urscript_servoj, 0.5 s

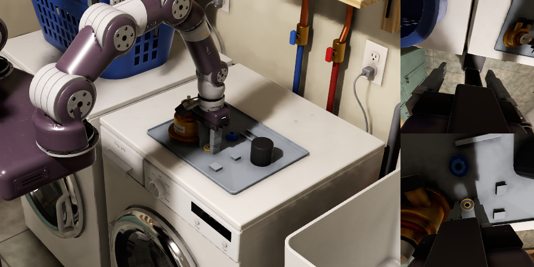R joints -5 51 21 81 0 27 5, 498 -151 20, 0 0 -100, 1 -100 0, 32. L joints -1 6 15 104 0 54 1, 409 184 292, 0 0 -100, 0 -100 0, 94. Torso joints 779. Base. Camera -492 -1236 1031, 55 62 -55, 76 -65 2
servoj([-0.0884, 0.8891, 0.3609, 1.4220, -0.0087, 0.4711, 0.0851]) # right
rq_move(168) # right
servoj([-0.0144, 0.1062, 0.2687, 1.8174, 0.0000, 0.9494, 0.0144]) # left
rq_move(0) # left
set_torso([0.779])
set_base([0.000, 0.000, 0.0000])

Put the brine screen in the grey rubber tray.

servoj([-0.0857, 0.8900, 0.3623, 1.4221, 0.0086, 0.4666, 0.0669]) # right
rq_move(127) # right
